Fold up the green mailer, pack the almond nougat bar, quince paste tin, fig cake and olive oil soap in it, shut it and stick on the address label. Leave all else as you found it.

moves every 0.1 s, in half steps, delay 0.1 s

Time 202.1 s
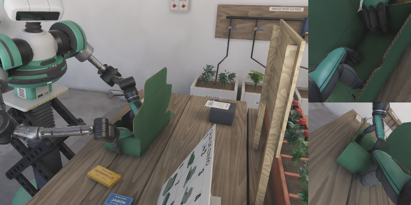C524 R467653478510598518540479589005t516536623i521555625m504556624r488559621l473562609e373608444 L483653514500600500439500580062t515492625i521415625m504414625r487414622l472412609e441620612

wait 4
Lm499500500
hold
Lt500500499
Lm500501499
hold
hold
hold
Lm500500501
Lt500500501
Lm500499501
hold
hold
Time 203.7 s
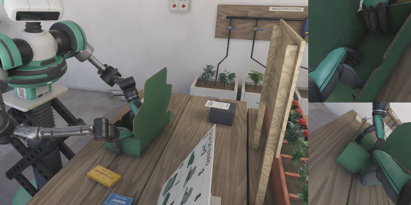C524 R467653478510598518540479589005t516536623i521555625m504556624r488559621l473562609e373608444 L483653514500600500439500580062t515492625i521415625m504415625r487414622l472412609e441620612

Lt501501500
hold
Lm501499500
hold
Lm500498500
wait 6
Lt500502500
hold
hold
Lm500500501
hold
hold
hold
hold
hold
Lt501500500m500499500
hold
hold
hold
Lt500500499
Lm500500499
hold
hold
Lt501499501
Rt500509498l499500500 Lm500501501
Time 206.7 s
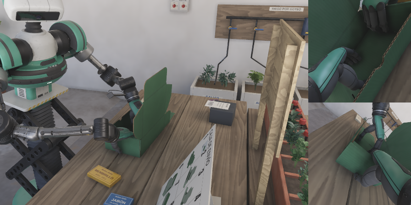C524 R467653478510598518540479589005t516536623i521555625m504556624r488559621l473562609e373609444 L483653514500600500439500580063t515492624i521415625m504414625r487414622l472412609e441620612

Rt500504499i500498499m500499500l499500500
Rt500499500i500501500m500501500l501500500
Ri500501500r500501500l501501500
Rt500498500i500502500m500502500r500502500l501501500
Rt500497501i500502500m500503500r500503500l500502500
Rt500495501i500504500m500504500r500505500l500504500 Lt500499500
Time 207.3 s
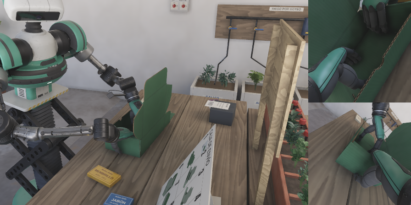C524 R467653478511598518540479589007t516535622i521557625m504557625r488560621l472564609e373609444 L483653514500600500439500580062t515492624i521415625m504414625r487414622l472412609e441620612

Rt500495501i500504500l500504500
Rt500494502m500502500
Rt500493502i500501500l501501500
Ri500499500
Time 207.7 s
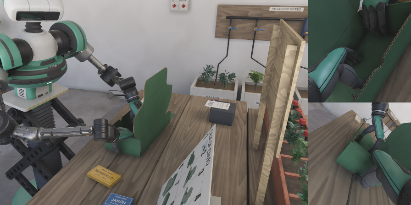C524 R467653478511598519540478589013t516534621i521562625m504562625r488565621l472568609e373609444 L483653514500600500439500580062t515492624i521415625m504414625r487414622l472412609e441620612

Rt500492503
Rt500491503
Rl500499500
Rt500490503
Rt500489503l500498500
Rt500488503
Rt499485504m500500501r500500501l500500499
R497526497500500506500t499490503i500496500m500496501r500497501l500501500
R497522497497500506500t499491502r500496500
R499520499497500506500t499491502i500501500m500494500r500495500
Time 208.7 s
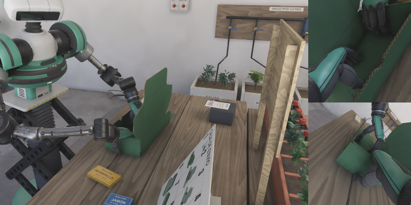C524 R467653478510598519540479589011t516534622i521560625m504560626r488563622l473569609e373609444 L483653514500600500439500580062t515492624i521415625m504414625r487414622l472412609e441620612

Rm500494500r500495500
Rm500494499r500495500
Rt499495502i500498500m500499499r500494500 Lt499500500
Rt500501501i500495499m501498499
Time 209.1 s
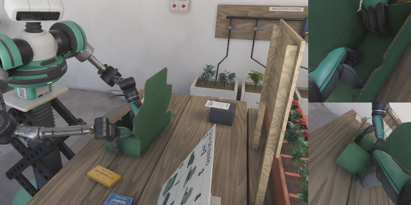C524 R467653478510598518540480589012t516532622i521562625m503557626r488557622l473569609e374608444 L483653514500600500439500580062t515492624i521415625m504415625r487414622l472412609e441620612

Rt500505499i500493498m501497498
Rt500505499i500494498r500497499
R497520500500502503500t500506499i500495499m500496499
Ri500497499l500499500
